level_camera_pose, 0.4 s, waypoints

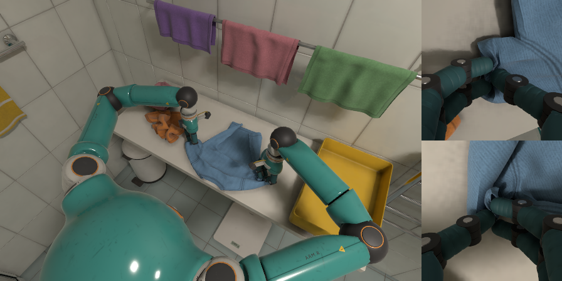R 177 773 425, -7 100 4, -37 -7 93, 0, tips 0 -6 143, 12 7 145, -12 7 145. L -93 776 598, 0 100 0, 37 0 -93, 0, tips 0 7 144, 12 -7 145, -12 -7 146. Base. Camera 1667, -2 79 61, 100 2 0
R544693356493600504463493593000t500500500i500500500m500500500 L477694400500600500537500407000t500500500i500500500m500500500 B500500500

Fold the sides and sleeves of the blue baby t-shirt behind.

R544690355494600506466493594000t500507497i500494498m500493497 L476690399500600500537500407000t500498499i500501500m500501500 B500499500
